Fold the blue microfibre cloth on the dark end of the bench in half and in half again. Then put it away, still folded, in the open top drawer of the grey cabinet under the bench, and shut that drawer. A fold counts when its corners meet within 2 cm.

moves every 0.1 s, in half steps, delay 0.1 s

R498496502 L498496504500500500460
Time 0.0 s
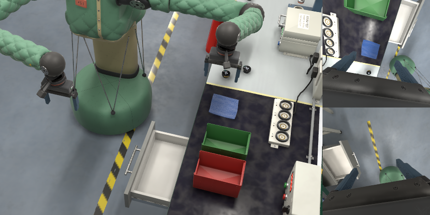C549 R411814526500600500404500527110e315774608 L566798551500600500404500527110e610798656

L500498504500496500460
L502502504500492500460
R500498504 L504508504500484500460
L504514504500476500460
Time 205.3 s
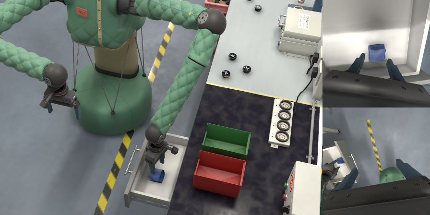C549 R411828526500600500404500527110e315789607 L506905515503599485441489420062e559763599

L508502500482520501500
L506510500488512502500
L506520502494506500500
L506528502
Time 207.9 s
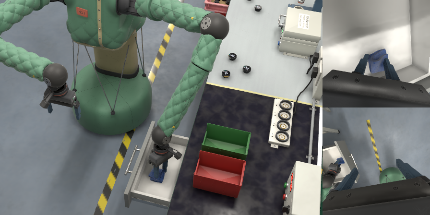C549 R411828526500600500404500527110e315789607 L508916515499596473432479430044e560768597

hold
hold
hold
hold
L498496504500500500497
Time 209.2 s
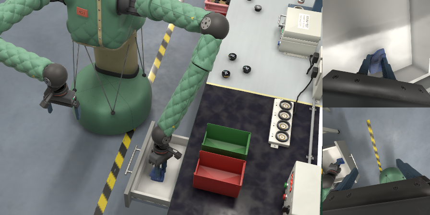C549 R411828526500600500404500527110e315789607 L508916515499596473432479430031e560768597

hold
L498494502
L498490502
L500490502
L500490502
hold
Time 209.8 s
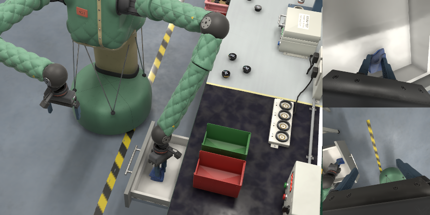C549 R411828526500600500404500527110e315789607 L508915515499596473432479430031e560768598

hold
hold
L500496502500500500523
hold
hold
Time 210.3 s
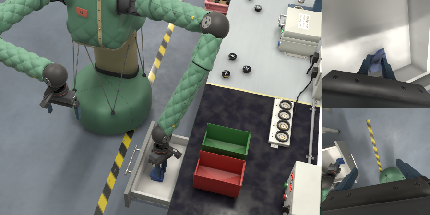C549 R411828526500600500404500527110e315789607 L508915515499596473432480430041e561768598

hold
hold
hold
L498494502
L498492502
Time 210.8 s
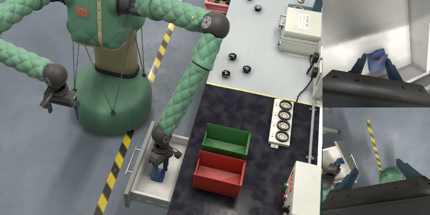C549 R411828526500600500404500527110e315789607 L508915515499596473432479430054e561768598

L500490502
hold
hold
hold
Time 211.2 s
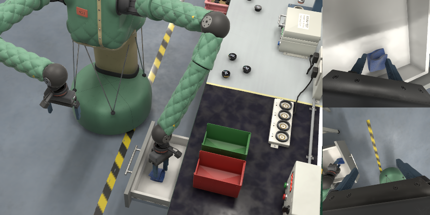C549 R411828526500600500404500527110e315789607 L508914515499596473432479430054e561767598

L498496502500500500497
L498496502500500500496
hold
L500496502500500500497
hold
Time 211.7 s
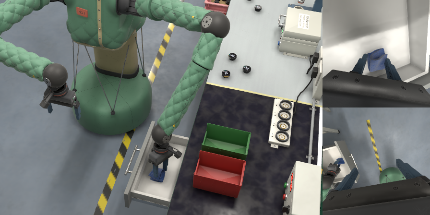C549 R411828526500600500404500527110e315789607 L508914515499596473432480430047e561767598

L500496504500500500497
hold
L498496502500500500497
hold
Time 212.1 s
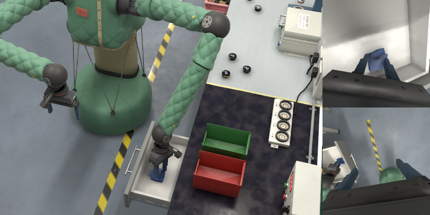C549 R411828526500600500404500527110e315789607 L508914515498596474432480430041e561767599

L500496502500500500497
hold
L500496502498500500497
hold
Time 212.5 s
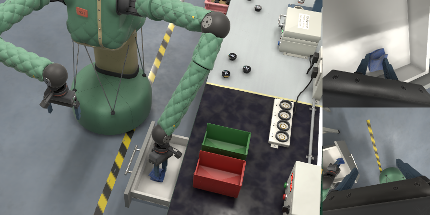C549 R411828526500600500404500527110e315789607 L508914515498596474432479430035e561767599

L498496502500500500497
hold
L500496502500500498497
hold
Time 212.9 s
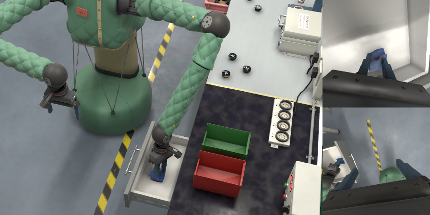C549 R411828526500600500404500527110e315789607 L508914515498596473432479430029e561767598

L500496502500500500497
hold
L500496502500500500497
hold
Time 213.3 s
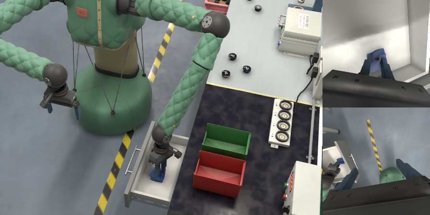C549 R411828526500600500404500527110e315789607 L508914515498596474432480430023e561767598

L498496504500500500497
hold
hold
hold
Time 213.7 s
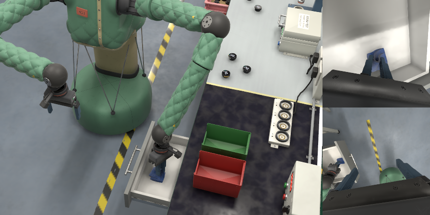C549 R411828526500600500404500527110e315789607 L508914515498596474432480430020e561767598

hold
L500496502498500500497
L500496502498500500508
L500496502500500500497
hold
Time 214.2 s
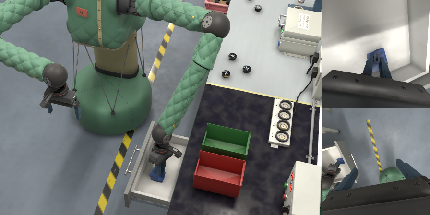C549 R411828526500600500404500527110e315789607 L508914515498596473432479430015e561767599

L498496502500500500497
hold
hold
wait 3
L502496504500498498500
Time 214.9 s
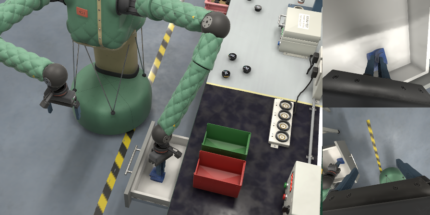C549 R411828526500600500404500527110e315789607 L508914515498596473432479430012e561768599

L504496504
hold
L502496504
hold
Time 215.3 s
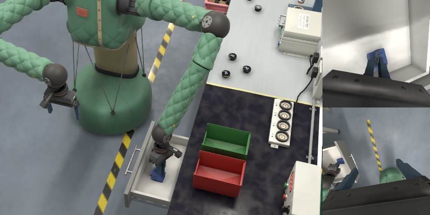C549 R411828526500600500404500527110e315789607 L508915515499596474432480429012e561767599

hold
L502494504498502500508
L504494506
hold
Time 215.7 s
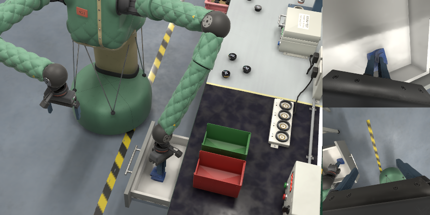C549 R411828526500600500404500527110e315789607 L509914516499596473432479430020e562767599

L500496502
hold
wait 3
L502496506500500500508
L506496508
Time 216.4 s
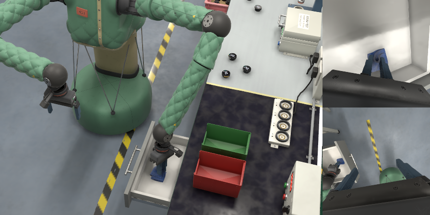C549 R411828526500600500404500527110e315789607 L509914516499596473432479430020e562767600

hold
hold
hold
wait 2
L502496506500500500508
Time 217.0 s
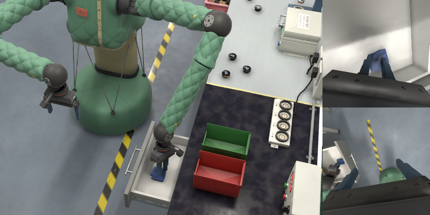C549 R411828526500600500404500527110e315789607 L510914516499596473432479430028e563767600

L504496506
L504496506
hold
hold
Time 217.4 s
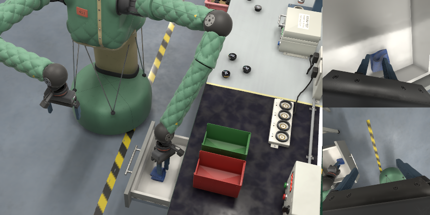C549 R411828526500600500404500527110e315789607 L511914517499596473432479430036e564767601

hold
hold
hold
L500496502500500500520
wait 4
